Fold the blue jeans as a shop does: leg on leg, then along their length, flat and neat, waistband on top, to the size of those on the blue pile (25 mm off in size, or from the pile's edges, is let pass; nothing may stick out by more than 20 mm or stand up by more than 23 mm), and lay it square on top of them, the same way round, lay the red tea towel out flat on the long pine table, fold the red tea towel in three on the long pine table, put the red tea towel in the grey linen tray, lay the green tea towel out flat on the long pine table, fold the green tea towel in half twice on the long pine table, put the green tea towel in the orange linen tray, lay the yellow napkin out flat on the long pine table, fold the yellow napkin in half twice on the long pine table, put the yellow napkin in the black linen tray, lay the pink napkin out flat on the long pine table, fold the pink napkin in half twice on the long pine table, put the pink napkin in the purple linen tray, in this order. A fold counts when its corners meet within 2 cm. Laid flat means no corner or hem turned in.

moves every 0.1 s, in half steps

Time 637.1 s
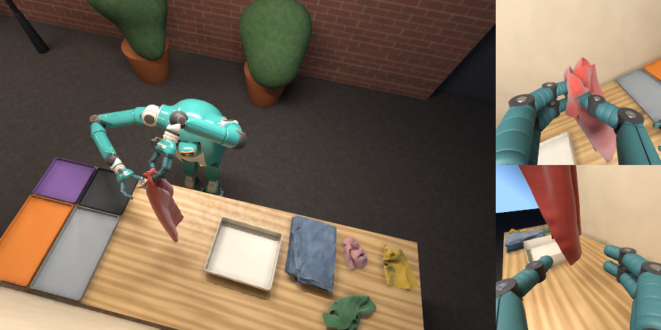C561 R375838393566512426425501433066t500458646i512541647m488541647e298831501 L425739369463543417421532552004t500507642i512484646m488487645e504760427

R501528494506512504500 L477504492496486502500
R501524494506512504500 L476502494494486501500m500518492
R499522494506512504500 L478502494494488501500
R495524494506512504500 L480502494496490502500
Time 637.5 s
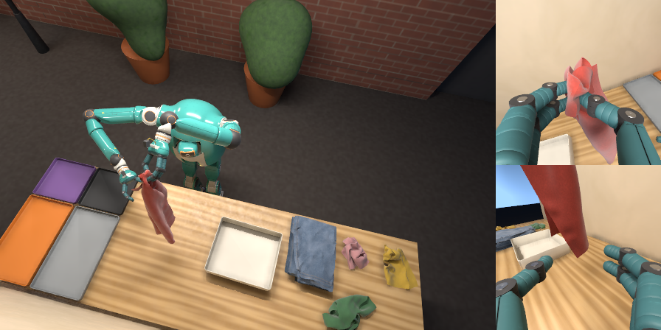C561 R375843392559516421420501440066t500458646i512541647m488541647e299814497 L420739368471540413416533542004t500507642i512484646m488487646e498758428

R497526494506512504500 L480502494496490502500
R499532492508514505500 L474504494496486502500
R501538488509516507500 L467506491494480503500
R501538488507516507500 L467504489494480503500
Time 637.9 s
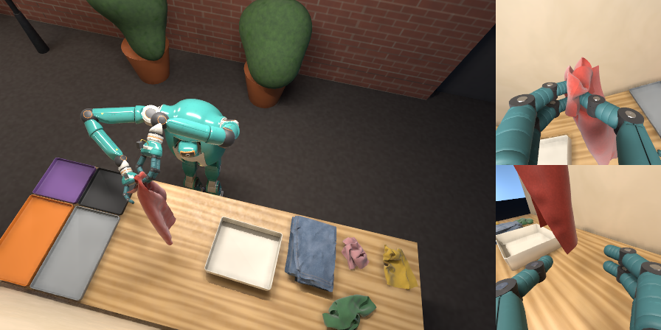C561 R375850390550522416414501449066t500458646i512541647m488541647e301808491 L415740366481536409411532532004t500507642i512484646m488487646e489757429

R501530492505514506500 L473502492494486501500
R500518496504508504500 L486500495496492500500
L496500500
hold
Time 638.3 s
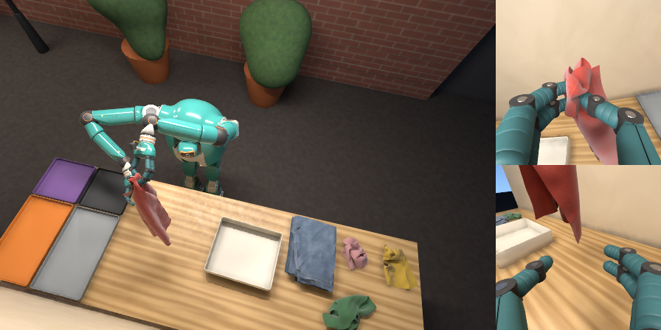C561 R375855388544526414411499455066t500458646i512541647m488541647e302807487 L411740365487534407409533525004t500506641i512484647m488487646e483757430

L500500500
hold
hold
hold
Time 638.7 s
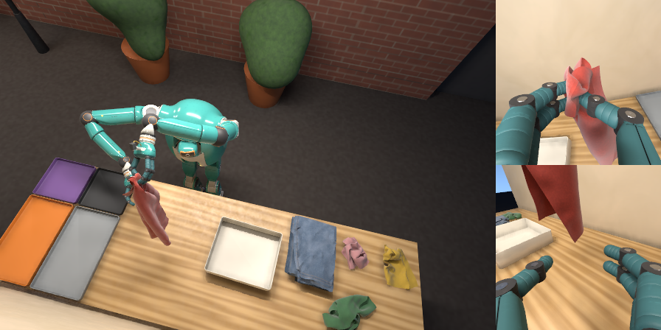C561 R375855388544526414411499455066t500458646i512541647m488541647e302807487 L411740365487534407409533525004t500506641i512484647m488487646e483757430

hold
hold
E495502
E475508
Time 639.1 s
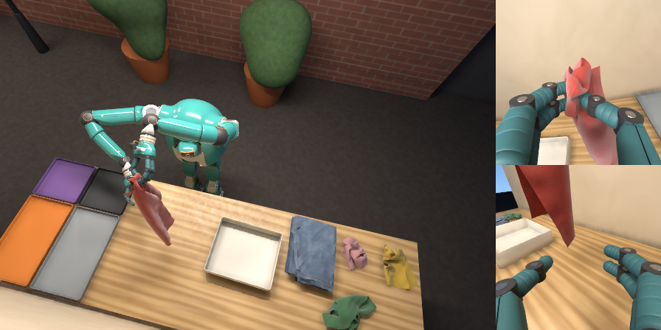C561 R375854388544526414411499455066t500458646i512541647m488541647e302807487 L411740365487534407409533525004t500506641i512484647m488487646e483757430

E450517
E434522
E439520
hold
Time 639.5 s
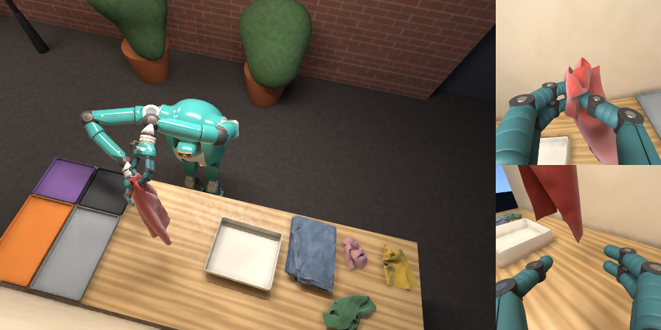C561 R375854388544526414411499455066t500458646i512541647m488541647e302807487 L411740365487534407409533525004t500506641i512484647m488487646e483757430

hold
hold
hold
hold
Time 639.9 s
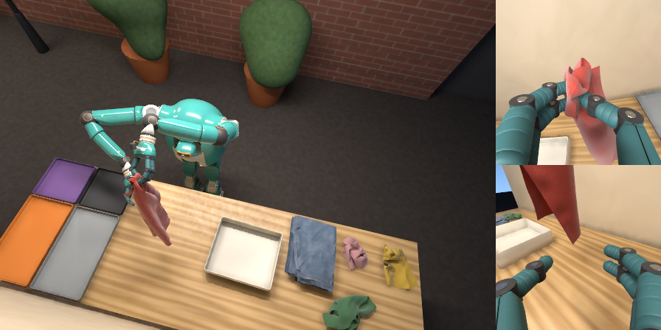C561 R375854388544526414411499455066t500458646i512541647m488541647e302807487 L411740365487534407409533525004t500506641i512484647m488487646e483757430

hold
hold
hold
hold
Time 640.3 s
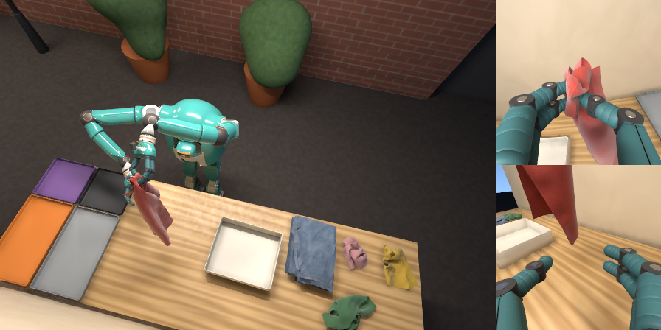C561 R375855388544526414411500455066t500458646i512541647m488541647e302807487 L411740365487534407409533525004t500506641i512484647m488487646e483757430

hold
hold
hold
hold
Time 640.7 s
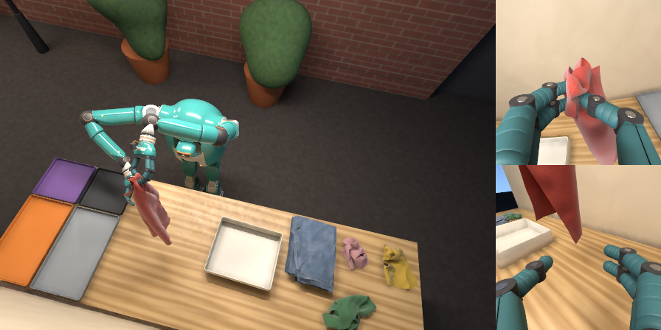C561 R375855388544526414411500455066t500458646i512541647m488541647e302807487 L411740365487534407409533525004t500506641i512484647m488487646e483757430

hold
hold
hold
hold
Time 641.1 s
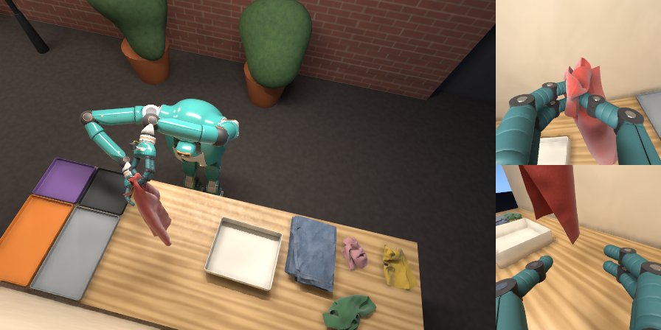C561 R375854388544526414411500455066t500458646i512541647m488541647e302807487 L411740365487534407409533525004t500506641i512484647m488487646e483757430

hold
hold
hold
hold
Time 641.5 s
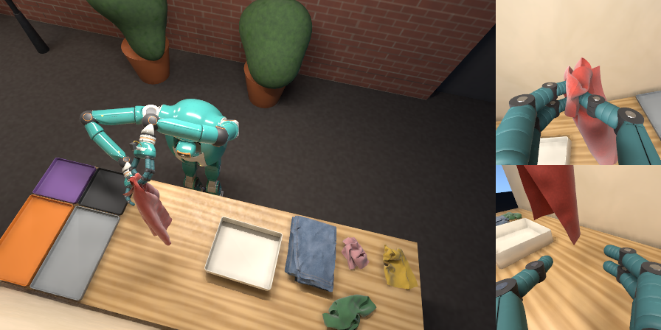C561 R375854388544526414411500455066t500458646i512541647m488541647e302807487 L411740365487534407409533525004t500506641i512484647m488487646e483757430

hold
hold
hold
hold
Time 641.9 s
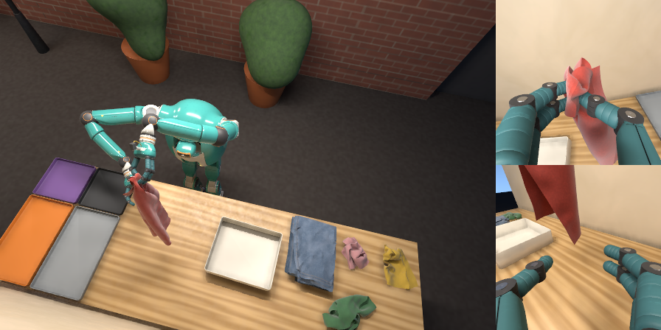C561 R375854388544526414411500455066t500458646i512541647m488541647e302807487 L411740365487534407409533525004t500506641i512484647m488487646e483757430

hold
hold
hold
hold
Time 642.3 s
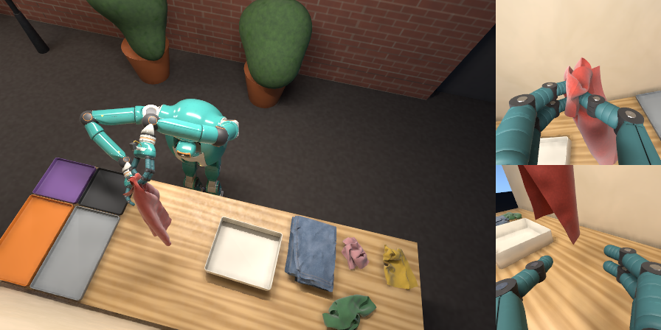C561 R375854388544526414411500455066t500458646i512541647m488541647e302807487 L411740365487534407409533525004t500506641i512484647m488487646e483757430

hold
hold
L504500501500496500500
L511500504500490500500
L522500506500484500500
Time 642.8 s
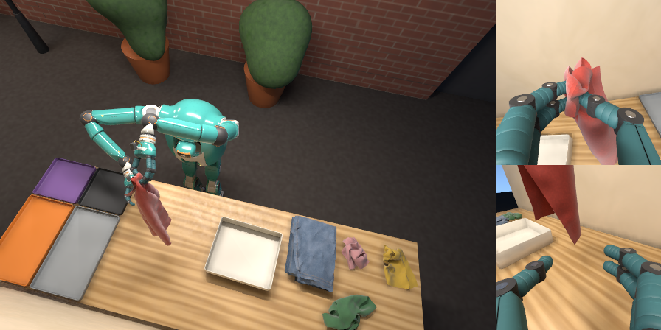C561 R375855388544526414411500455066t500458646i512541647m488541647e302807487 L413740365491534406408533520004t500506641i512484647m488487646e483757431

L528500506500478500500
L532500507500476500500
L532502507500476500500
L532502507500476500500
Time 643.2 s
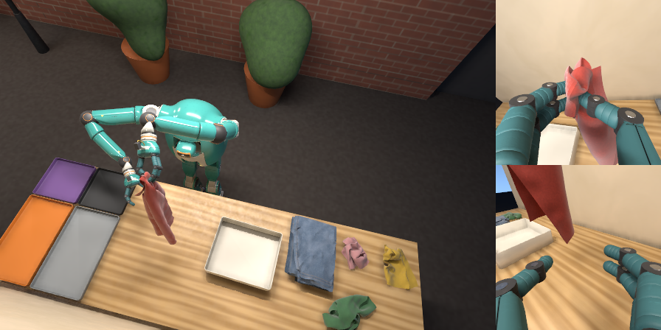C561 R375854388544526414411499455066t500458646i512541647m488541647e302807487 L420741367508534406405532504004t500506641i512484647m488487646e481755432

L532500507500476500500
L526498507500482500500
L519498504500488500500
L511500502500492500500
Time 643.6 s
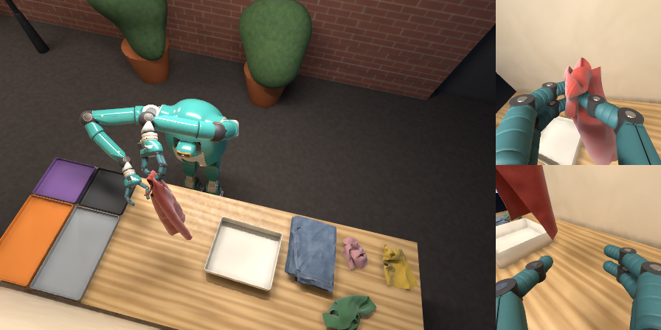C561 R375854388544526414411499455066t500458646i512541647m488541647e302807487 L426740368519534408406532493004t500506641i512484647m488487646e480754434

hold
hold
hold
hold
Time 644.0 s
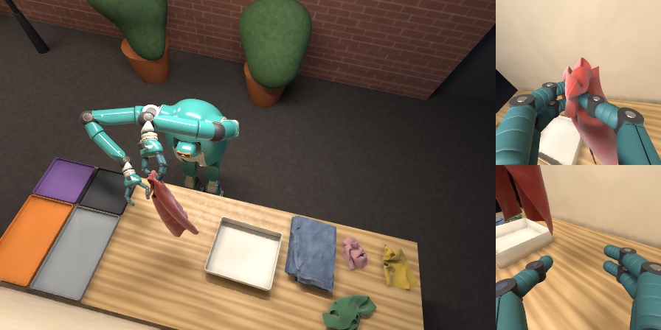C561 R375855388544526414411500455066t500458646i512541647m488541647e302807487 L426741368520534408406532492004t500506641i512484647m488487646e480754434

hold
hold
hold
hold
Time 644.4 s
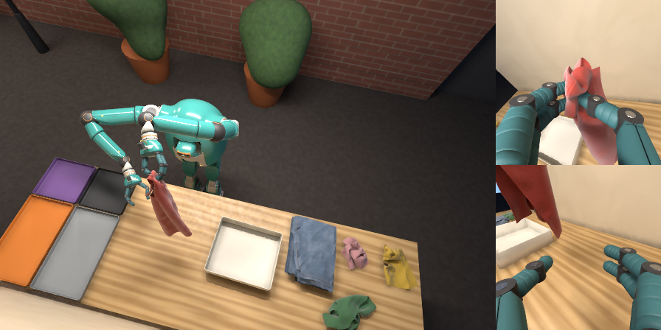C561 R375854388544526414411500455066t500458646i512541647m488541647e302807487 L426741368519534408406532492004t500506641i512484647m488487646e480754434

hold
hold
hold
hold
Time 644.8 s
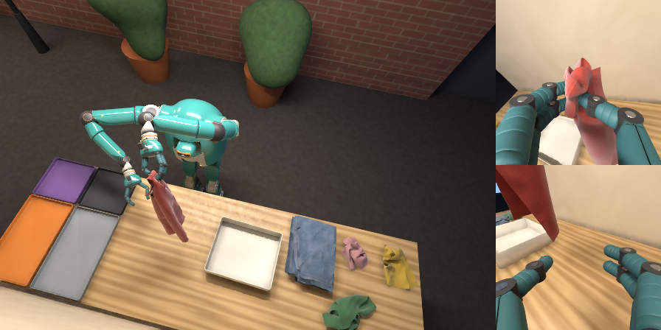C561 R375854388544526414411499455066t500458646i512541647m488541647e302807487 L426741368519534408406532492004t500506641i512484647m488487646e480754434

hold
hold
hold
hold
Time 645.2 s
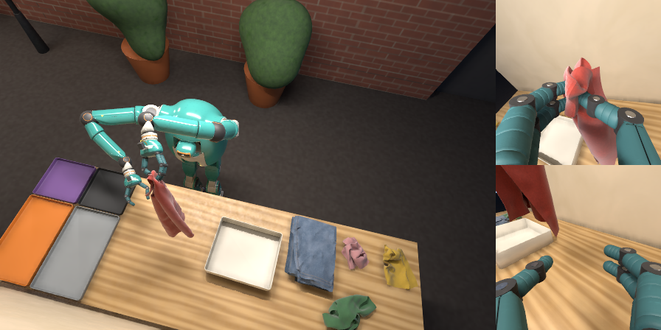C561 R375854388544526414411499455066t500458646i512541647m488541647e302807487 L426741368519534408406532492004t500506641i512484647m488487646e480754434

hold
hold
hold
hold
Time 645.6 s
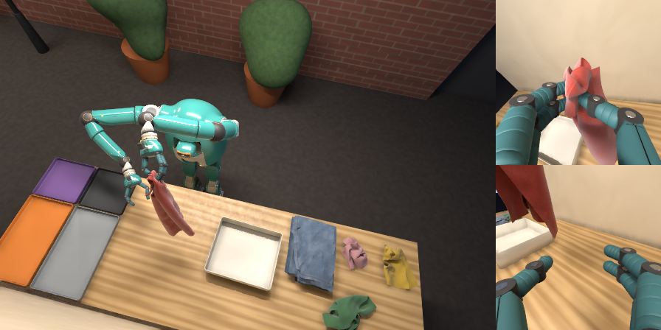C561 R375854388544526414411499455066t500458646i512541647m488541647e302807487 L426741368519534408406532492004t500506641i512484647m488487646e480754434

hold
hold
hold
hold
